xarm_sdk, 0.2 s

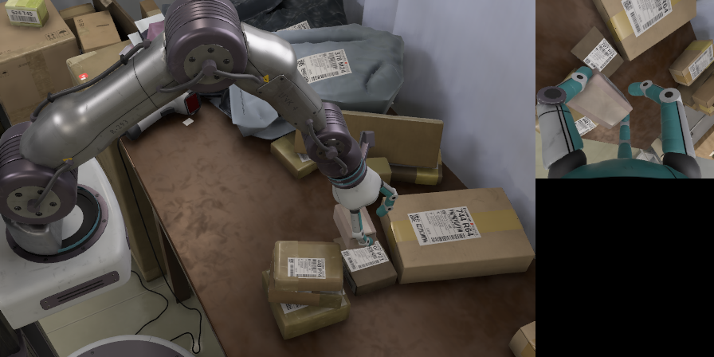R 524 -143 198, 41 -13 -90, 18 -96 21, 58, tips 0 -50 123, 11 6 117, -39 22 123. Camera 91 -609 993, 30 58 -75, 89 -45 0
arm.set_servo_cartesian([524.5, -143.4, 198.0, 166.7, -21.6, 15.4])
arm.set_gripper_position(414)
arm.move_thumb(0.0, -50.0, 122.7)
arm.move_index(10.8, 6.2, 117.1)
arm.move_middle(-38.7, 22.3, 123.1)

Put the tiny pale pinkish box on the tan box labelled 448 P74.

arm.set_servo_cartesian([476.6, -145.6, 199.9, 167.0, -21.1, 13.2])
arm.set_gripper_position(307)
arm.move_thumb(0.0, -24.6, 119.8)
arm.move_index(10.4, 6.2, 116.9)
arm.move_middle(-9.2, 3.3, 114.1)
